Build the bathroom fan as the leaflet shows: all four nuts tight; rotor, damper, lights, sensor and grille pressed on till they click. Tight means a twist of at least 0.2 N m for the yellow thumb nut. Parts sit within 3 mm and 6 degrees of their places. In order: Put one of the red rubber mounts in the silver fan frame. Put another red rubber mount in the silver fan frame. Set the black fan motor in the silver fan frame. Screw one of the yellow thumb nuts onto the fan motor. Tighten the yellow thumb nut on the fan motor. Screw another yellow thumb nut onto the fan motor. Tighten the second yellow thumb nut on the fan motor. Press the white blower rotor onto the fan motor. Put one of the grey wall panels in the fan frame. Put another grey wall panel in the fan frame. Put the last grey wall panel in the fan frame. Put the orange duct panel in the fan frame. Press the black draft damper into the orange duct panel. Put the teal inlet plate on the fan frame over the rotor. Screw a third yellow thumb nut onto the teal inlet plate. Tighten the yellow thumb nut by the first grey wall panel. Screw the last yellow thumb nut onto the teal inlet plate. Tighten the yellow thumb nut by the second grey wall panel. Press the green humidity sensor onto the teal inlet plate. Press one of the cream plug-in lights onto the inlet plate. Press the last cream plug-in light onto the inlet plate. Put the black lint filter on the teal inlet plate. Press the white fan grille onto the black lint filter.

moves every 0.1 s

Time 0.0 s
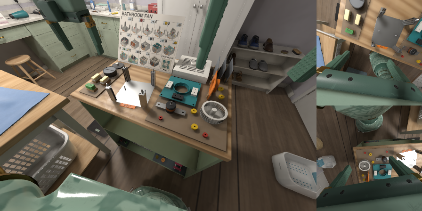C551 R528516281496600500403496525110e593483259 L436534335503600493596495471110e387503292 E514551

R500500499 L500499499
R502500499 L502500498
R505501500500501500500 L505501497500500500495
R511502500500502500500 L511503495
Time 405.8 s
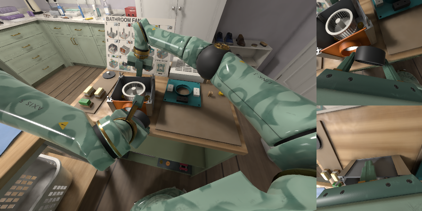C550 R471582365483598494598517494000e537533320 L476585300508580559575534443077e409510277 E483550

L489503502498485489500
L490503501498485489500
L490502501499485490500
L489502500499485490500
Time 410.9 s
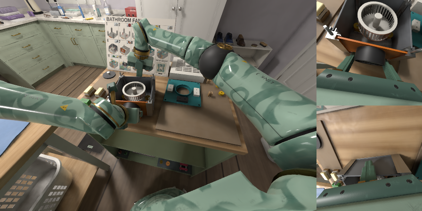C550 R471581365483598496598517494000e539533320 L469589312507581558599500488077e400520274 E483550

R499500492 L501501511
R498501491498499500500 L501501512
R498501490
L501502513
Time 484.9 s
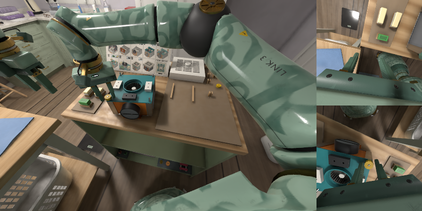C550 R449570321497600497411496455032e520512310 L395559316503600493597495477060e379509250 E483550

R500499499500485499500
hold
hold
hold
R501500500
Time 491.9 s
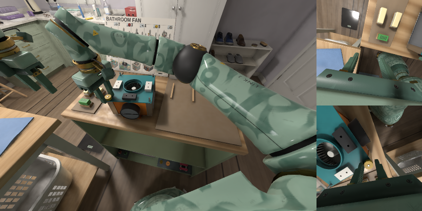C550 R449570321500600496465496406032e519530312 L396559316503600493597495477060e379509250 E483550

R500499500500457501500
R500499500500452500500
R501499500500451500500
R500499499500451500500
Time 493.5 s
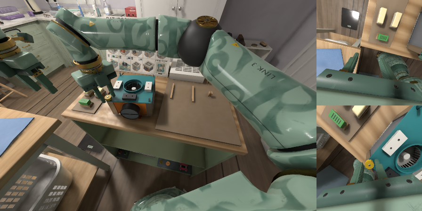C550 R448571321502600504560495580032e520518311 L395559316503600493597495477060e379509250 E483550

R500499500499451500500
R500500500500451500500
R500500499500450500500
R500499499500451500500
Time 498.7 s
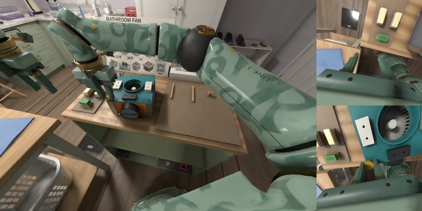C550 R448571322504600501599496487025e520522312 L395559316503600493597495477060e379509250 E483550

R500499498500520500500
R500499498500518500500
R500499498500514500500
R500499498500508500500
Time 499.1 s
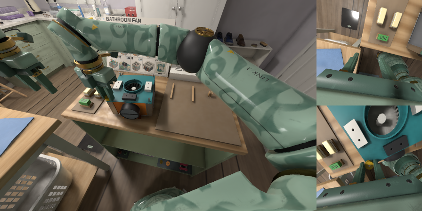C550 R448571322504600500594496465025e520523312 L395559316503600493597495477060e379509250 E483550

hold
hold
R500499498500504500500
R500499498500508500500
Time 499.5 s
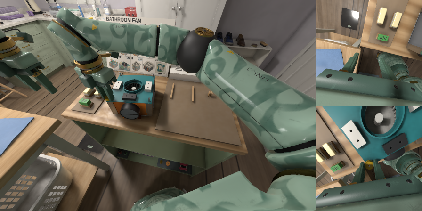C550 R448571322504600500592496460025e520523312 L395559316503600493597495477060e379509250 E483550

R500499498500513500500
R500499498500516500500
R500499498500515500500
R499499498499512500500
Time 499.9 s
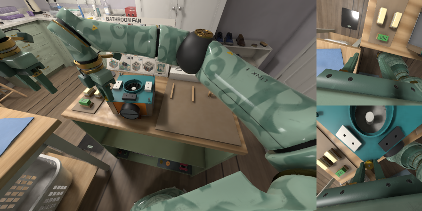C550 R449571322504600499582496443025e520523312 L395559316503600493597495477060e379509250 E483550

hold
R499499499500503500500
hold
hold
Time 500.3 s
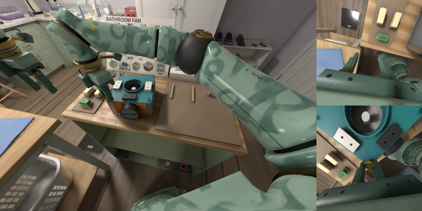C550 R448571322504600498577496437025e520524312 L395559316503600493597495477060e379509250 E483550

R500499499500503500500
R500499499500507500500
R500499499500511500500
R500499499500514500500
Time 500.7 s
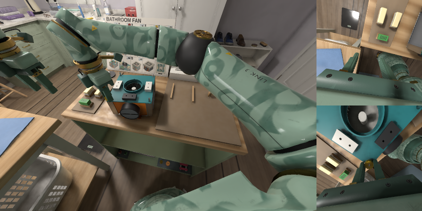C550 R448571322504600498572495431025e520524312 L395559316503600493597495477060e379509250 E483550

R500499499500512500500e500506500
R501499500500509500500
R501499500500505500500
hold
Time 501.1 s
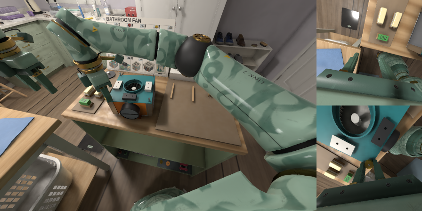C550 R448571322504600497562495422024e519526312 L395559316503600493597495477060e379509250 E483550

hold
hold
hold
R501499499500505500500
R501499499500511500500
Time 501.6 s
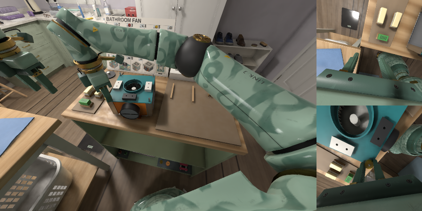C550 R448571322504600497558496419024e520526313 L395559316503600493597495477060e379509250 E483550

R501499499500517500500
R501499499500521500500
R501500499500520500500
R501500499500515500500
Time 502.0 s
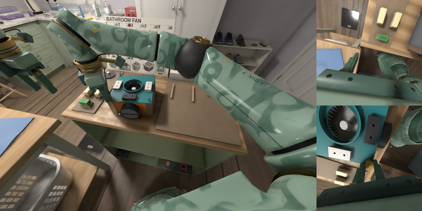C550 R449571322503600497538496408024e520527313 L395559316503600493597495477060e379509250 E483550

R501500499500509500500
hold
hold
hold
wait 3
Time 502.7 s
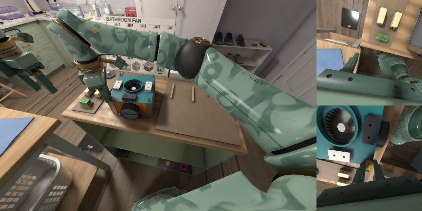C550 R449571322502600497532496405024e520527313 L395559316503600493597495477060e379509250 E483550

hold
R501500499500503500500
R501500499500506500500
R501500499500509500500
R500500499500511500500
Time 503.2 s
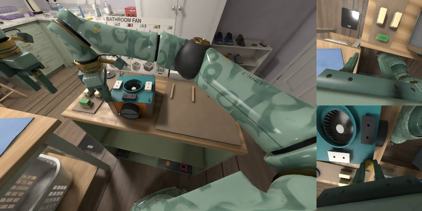C550 R449571322502600497526496404024e520527313 L395559316503600493597495477060e379509250 E483550

R500500499500510500500
R500500499500508500500
hold
hold
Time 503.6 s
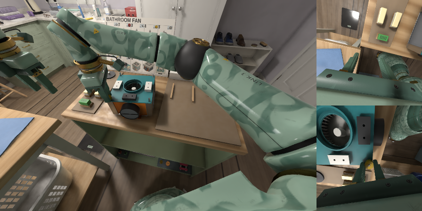C550 R449571322502600496518496402024e519528313 L395559316503600493597495477060e379509250 E483550

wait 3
R500500499500502500500
hold
R500500499500502500514
R500500499500502500512
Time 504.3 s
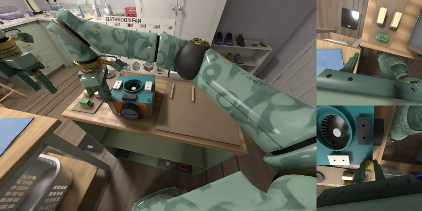C550 R449571322502600496517496401037e519528313 L395559316503600493597495477060e379509250 E483550

hold
hold
hold
R501496499
R501492500
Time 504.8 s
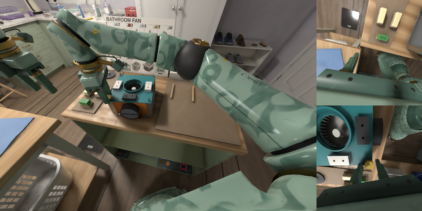C550 R449571321502600496516496401036e519528313 L395559316503600493597495477060e379509250 E483550

R503485501
R505481502500499500500
R507484503500494500500
R510489503500488500500
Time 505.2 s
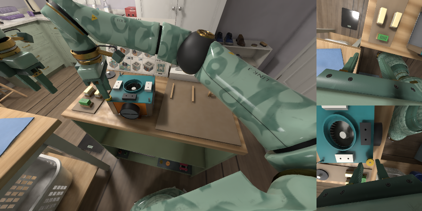C550 R450565322502600496517496401036e521523313 L395559316503600493597495477060e379509250 E483550

R513494504500484500500
R517495506500482500500
R519496506500481499500
R520497506500481499500
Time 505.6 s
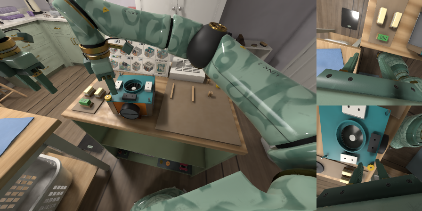C550 R457562325503600497543496410036e527521316 L395559316503600493597495477060e379509250 E483550

R519498506500482500500
R520497506500482500500
R520497506500481500500
R520497507500481500500
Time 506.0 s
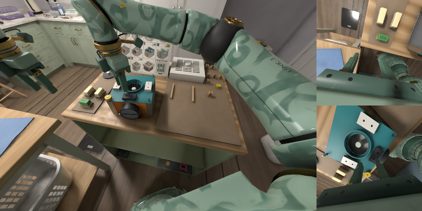C550 R465561328503600498566496425036e536519318 L395559316503600493597495477060e379509250 E483550

R520497507500481500500
R520497506500482500500
R520497506500482499500
R520497507500481499500
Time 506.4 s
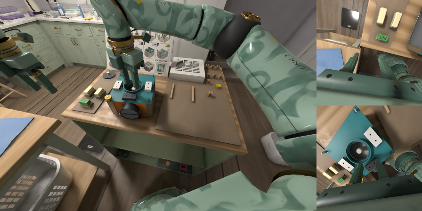C550 R473560331504600499584496446036e544517320 L395559316503600493597495477060e379509250 E483550

R519496507499481500500
R519496507500482500500
R519496507500482500500
R519497506500481500500
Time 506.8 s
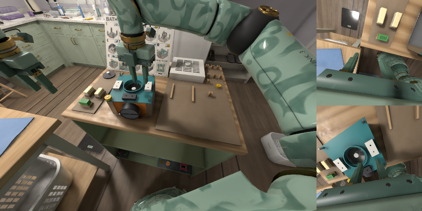C550 R481559334504600500596496471036e552515320 L395559316503600493597495477060e379509250 E483550

R519497507500481500500
R519498507500482500500
R519498507500482499500
R520499507500481499500
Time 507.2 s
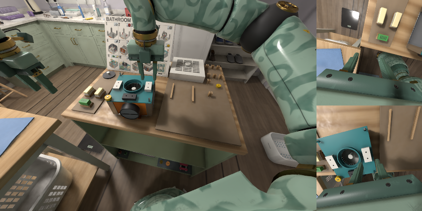C550 R488558336504600501600496495036e559513320 L395559316503600493597495477060e379509250 E483550

R520499506500481500500
R521499506500482500500
R521499506500482500500
R521500506500481500500
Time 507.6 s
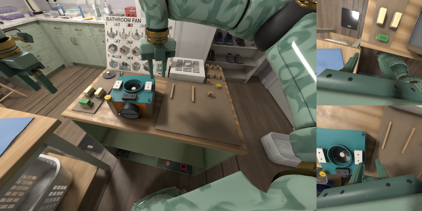C550 R498558340504600502597496525036e567512319 L395559316503600493597495477060e379509250 E483550

R521501507500481500500
R521501507500481500500
R521502507500482500500
R522502506500482500500
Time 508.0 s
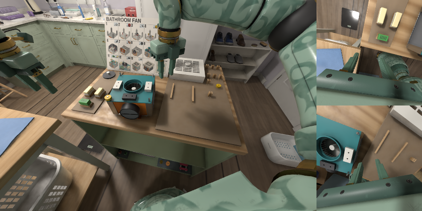C550 R505559342503600503587496548036e574512317 L395559316503600493597495477060e379509250 E483550

R521501506500481500500
R521500506500481499500
R521500506500481499500
R521500506500481500500
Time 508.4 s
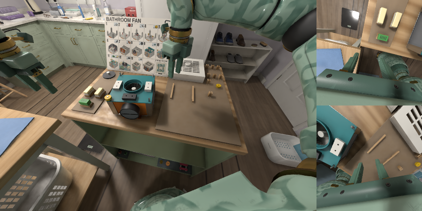C550 R515559345502600503568496573036e581511315 L395559316503600493597495477060e379509250 E483550

R521500507500481500500
R521500507500482500500
R520501507500482500500
R520501506500481500500
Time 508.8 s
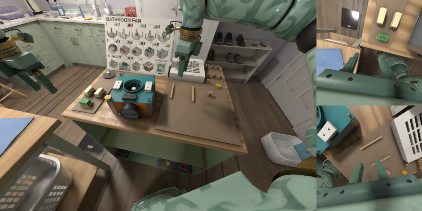C550 R524560348501600504546496589036e587511313 L395559316503600493597495477060e379509250 E483550

R520501507501481500500
R520501507501481500500
R521502506500482499500
R521503506500482499500
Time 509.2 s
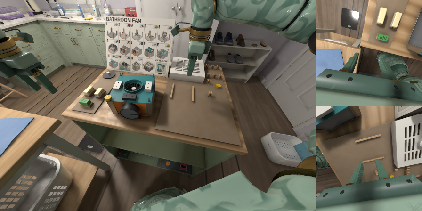C550 R533561351500600504520496598036e592511310 L395559316503600493597495477060e379509250 E483550

R522505506500481500500
R523506505500481500500
R524507505500481500500
R523507506500482500500
